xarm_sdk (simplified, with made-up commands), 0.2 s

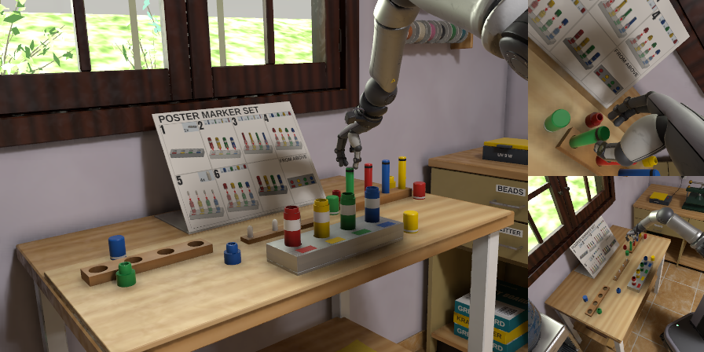R 254 -684 128, 0 0 -100, 48 -88 0, 33, tips 13 17 104, 20 63 105, 6 63 105, -8 34 55. Base. Camera 443 533 365, 2 -98 -21, -100 -1 -4
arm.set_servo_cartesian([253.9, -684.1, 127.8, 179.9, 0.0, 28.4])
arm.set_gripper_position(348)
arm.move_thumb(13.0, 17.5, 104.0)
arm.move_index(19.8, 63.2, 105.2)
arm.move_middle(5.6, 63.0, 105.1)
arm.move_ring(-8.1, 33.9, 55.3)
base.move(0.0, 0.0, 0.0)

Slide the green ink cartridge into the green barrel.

arm.set_servo_cartesian([254.2, -685.4, 115.6, 179.9, 0.0, 28.4])
arm.set_gripper_position(264)
arm.move_thumb(13.0, 20.3, 103.8)
arm.move_index(19.8, 61.6, 105.2)
arm.move_middle(5.6, 61.0, 104.9)
arm.move_ring(-8.1, 33.9, 55.8)
base.move(0.1, 0.1, 0.0)
